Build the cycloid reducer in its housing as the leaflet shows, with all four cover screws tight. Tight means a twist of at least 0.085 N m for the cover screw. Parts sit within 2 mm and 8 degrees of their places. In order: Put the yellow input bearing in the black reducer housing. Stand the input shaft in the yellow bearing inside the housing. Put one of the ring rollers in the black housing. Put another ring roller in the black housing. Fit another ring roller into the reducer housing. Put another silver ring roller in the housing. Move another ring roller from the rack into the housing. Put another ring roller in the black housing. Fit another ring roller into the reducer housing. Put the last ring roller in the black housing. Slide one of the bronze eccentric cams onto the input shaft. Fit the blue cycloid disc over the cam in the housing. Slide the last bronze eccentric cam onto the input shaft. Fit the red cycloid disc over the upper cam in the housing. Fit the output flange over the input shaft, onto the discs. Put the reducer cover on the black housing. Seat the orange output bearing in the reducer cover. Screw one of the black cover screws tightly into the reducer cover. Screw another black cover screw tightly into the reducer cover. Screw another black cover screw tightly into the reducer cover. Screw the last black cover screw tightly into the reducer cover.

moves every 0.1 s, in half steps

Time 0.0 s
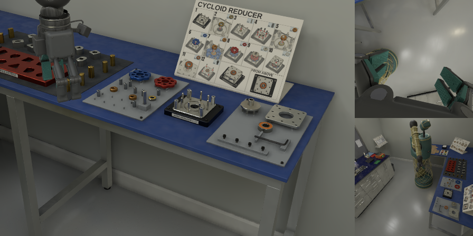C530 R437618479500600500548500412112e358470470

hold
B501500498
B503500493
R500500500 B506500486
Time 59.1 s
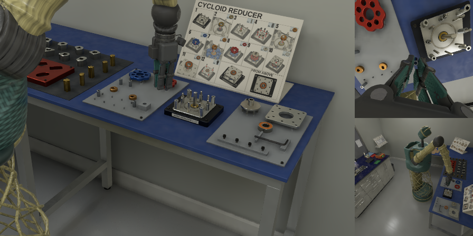C530 R496658575499600500545501411011e477492529

R568490437e541492445
R565492444e538496450
R558498450e533500457
R543510463e526508478
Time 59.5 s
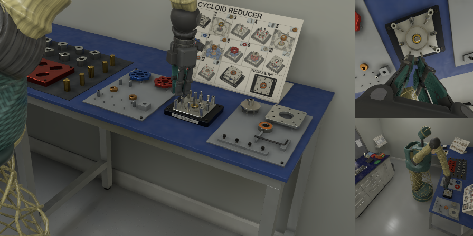C530 R510657563499600500545500411011e486491517

R526518480e520514497
R511514493e510510506
Re501504506
hold
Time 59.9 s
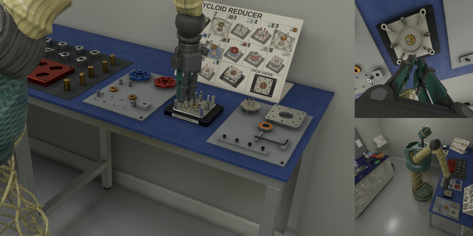C530 R512660562500600500545500411011e489493517

hold
R500500500
hold
hold
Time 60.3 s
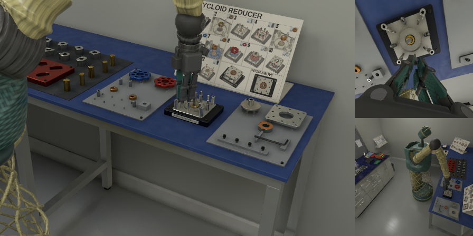C530 R512660562500600500545500411011e489493517

R499502502
R499506502
R500510502
R500510502
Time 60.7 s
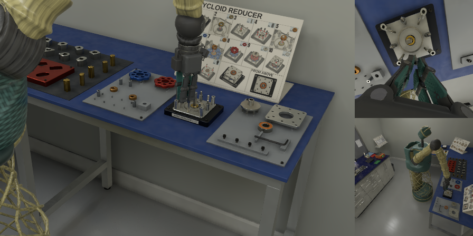C530 R512661562500600500545500411011e490494518

hold
hold
hold
R498514500
R498526500
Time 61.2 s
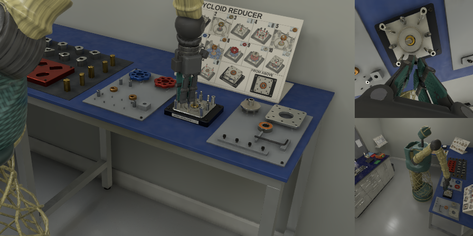C530 R512662562500600500545500411011e490495519

R498532500
R496530501
R496522501
R496510501500500500514
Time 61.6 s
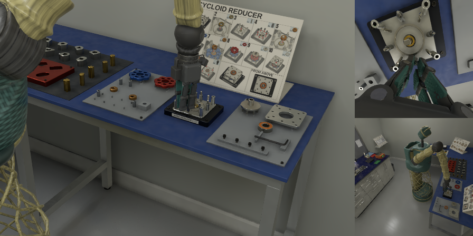C530 R512668562500600500545500411011e492499524

R496504501500500500507
hold
hold
hold
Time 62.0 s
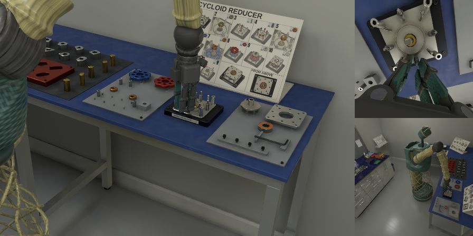C530 R512669562500600500545500411018e492499524

hold
hold
R500478500
R500460500e491472469
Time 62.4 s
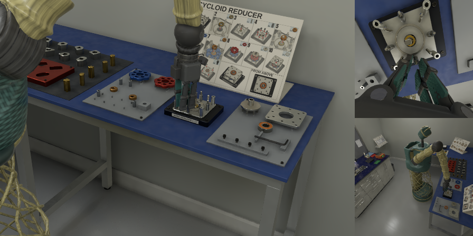C530 R512668562500600500545500411018e491498523

R498468500e504482464
Re519498469
Re526506471
Re528508471
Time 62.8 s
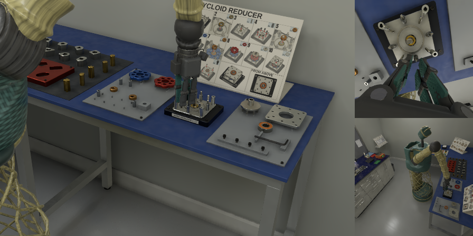C530 R512664562500600500545500411018e494497516

Re531510466
Re531510466
Re533512464
Re536516461
